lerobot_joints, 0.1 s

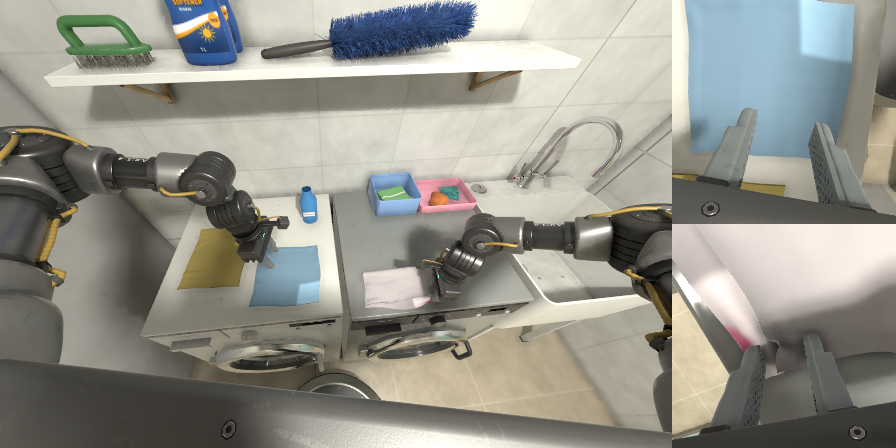R joints 78 39 -116 102 -57 -15 60, 449 -277 318, 0 4 -100, 100 2 0, 30. L joints 91 41 -106 122 -66 -9 78, 447 217 462, 7 -18 -98, -100 0 -7, 40. Torso joints 865. Base. Head 5 50. Camera 127 7 1007, 64 6 -77, 9 -100 0
{"right_j1.pos": 78.1, "right_j2.pos": 38.6, "right_j3.pos": -115.6, "right_j4.pos": 102.5, "right_j5.pos": -57.4, "right_j6.pos": -14.8, "right_j7.pos": 60.0, "right_grip.pos": 28, "left_j1.pos": 91.4, "left_j2.pos": 41.3, "left_j3.pos": -106.0, "left_j4.pos": 121.9, "left_j5.pos": -65.7, "left_j6.pos": -9.1, "left_j7.pos": 77.7, "left_grip.pos": 37, "t1.pos": 865.3, "forward.pos": 0.0, "left.pos": 0.0, "turn_left.pos": 0.0, "pan.pos": 5.1, "tilt.pos": 49.9}

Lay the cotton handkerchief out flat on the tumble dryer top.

{"right_j1.pos": 78.1, "right_j2.pos": 38.6, "right_j3.pos": -115.6, "right_j4.pos": 102.4, "right_j5.pos": -57.4, "right_j6.pos": -14.8, "right_j7.pos": 60.0, "right_grip.pos": 25, "left_j1.pos": 91.4, "left_j2.pos": 41.2, "left_j3.pos": -106.1, "left_j4.pos": 121.8, "left_j5.pos": -65.8, "left_j6.pos": -9.1, "left_j7.pos": 77.9, "left_grip.pos": 37, "t1.pos": 865.3, "forward.pos": 0.0, "left.pos": 0.0, "turn_left.pos": 0.0, "pan.pos": 5.1, "tilt.pos": 49.9}
